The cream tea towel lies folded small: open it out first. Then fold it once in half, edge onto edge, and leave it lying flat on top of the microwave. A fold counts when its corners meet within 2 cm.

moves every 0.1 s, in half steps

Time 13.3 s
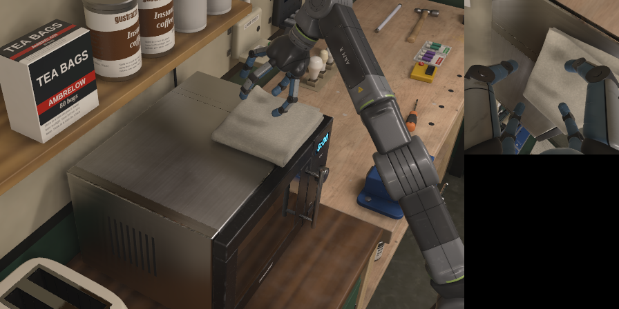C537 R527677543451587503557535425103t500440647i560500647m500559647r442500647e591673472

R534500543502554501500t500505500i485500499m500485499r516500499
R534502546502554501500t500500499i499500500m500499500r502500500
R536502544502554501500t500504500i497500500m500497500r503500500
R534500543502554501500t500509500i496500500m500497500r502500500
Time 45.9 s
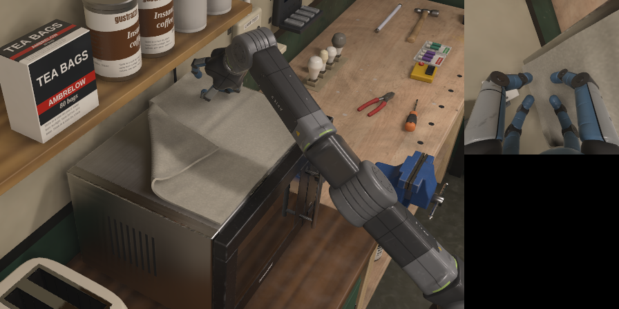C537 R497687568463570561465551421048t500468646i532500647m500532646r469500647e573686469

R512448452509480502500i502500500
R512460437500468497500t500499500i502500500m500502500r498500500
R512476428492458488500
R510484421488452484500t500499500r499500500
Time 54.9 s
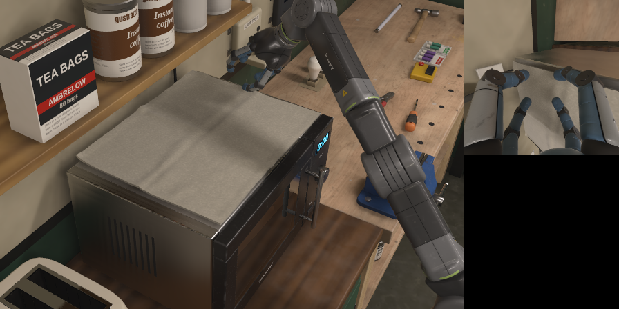C537 R518681570447578532511544411061t500461647i538500647m500539647r461500647e588678480

R500514500498502496500
R499526502497502492500
R499538502493500486500
R497542500493500486500t500501500i498500500m500499500r501500500
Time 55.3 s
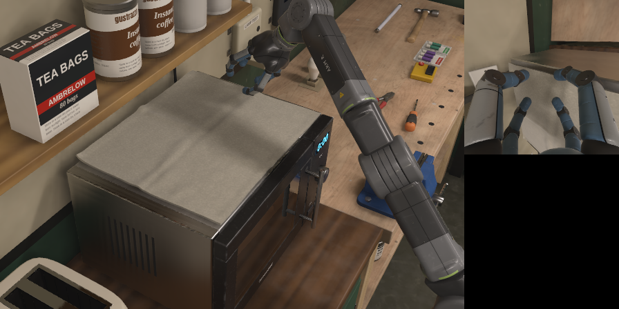C537 R518684570450581531512542410061t500461647i538500647m500539647r461500647e587679481

R497536500492500488500i499500500
R500528497494500492500t500503500i497500500m500497500r503500500
R500518497495500493500t500504499i495500499m500495499r505500499
R500512494497500495500t500504499i494500499m500494499r506500499
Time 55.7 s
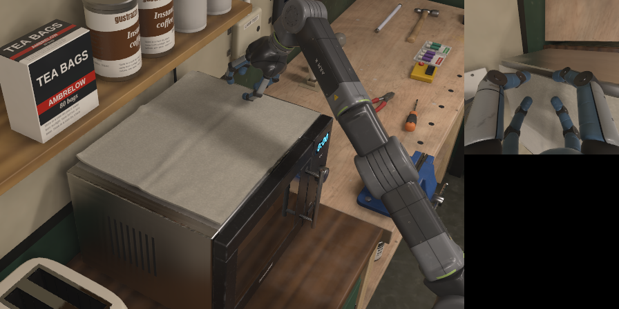C537 R518689570454584528514538409054t500465646i534500647m500535646r465500646e586681483

R500508494t500503500i497500500m500497500r503500500
R501506493498500496500t500503499i496500499m500497499r504500499
R501504493t500501501i499500501m501500501r501500501
R501504493t500504500i496500500m501497501r504500500
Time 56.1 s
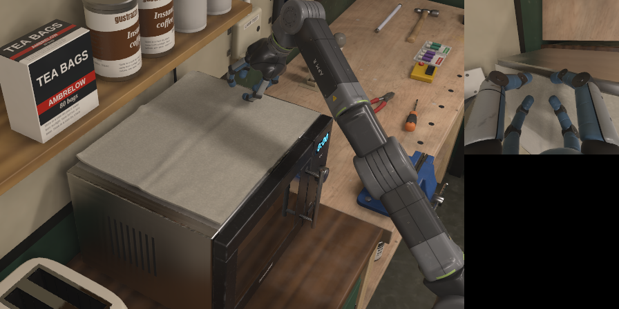C537 R518689569456585527515537408047t500468646i531500647m499531646r468500646e585682483

R501504493
R501504493t500505500i495500500m501497501r505500500
R501504493t500502500i499500500m501500501r502500500
R501504493t500503499i495500498m501496499r505500499
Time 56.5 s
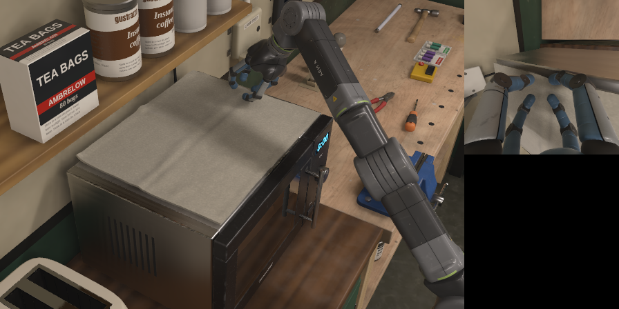C537 R518690568456585527515537408037t500473646i527500646m499526646r472500646e585681481

R501504493t500502500i498500500m501499500r502500500
R501504493t500504500i496500500m501497501r504500500
R501504493t500503501i497500501r503500501
R501504493t500504500i496500500m501498501r504500500
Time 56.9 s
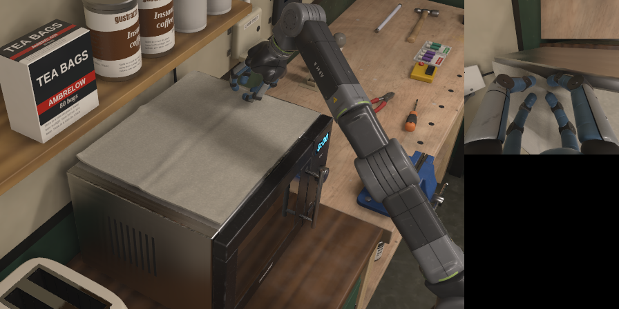C537 R519690567456585527515537408029t500476646i523500646m499521646r476500646e585680479

R501504493t500504500i496500500m501497501r505500500
Rt500505500i495500500m501497501r505500500
R501504493t500504500i496500500m501497501r505500500
R501504493t500504500i495500500m501497501r505500500
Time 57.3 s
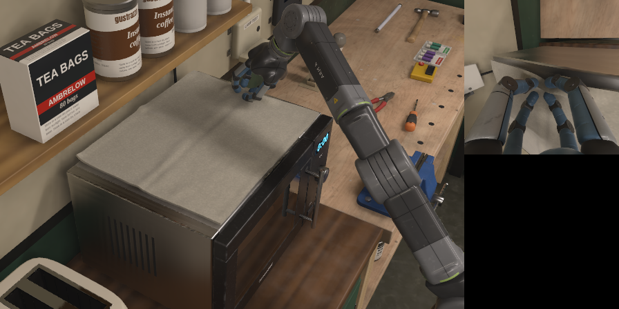C537 R519691565456585527515537408018t500482646i518500647m499516646r482500647e585679477

Rt500505500i495500500m501497501r505500500
R501504496t500503499i496500498m501497499r504500498
R500502497t500503499i495501498m501496498r505500498
Rt500503499i495501498m501496498r505500498
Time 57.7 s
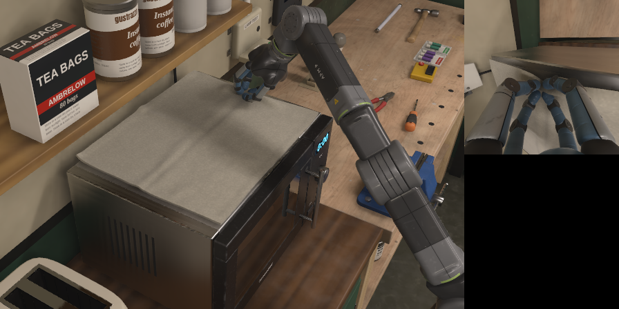C537 R519691565456586527515537408010t500486646i514499646m498512645r487500645e585678475

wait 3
Rm502497499
hold
hold
R501502498i496501499
hold
hold
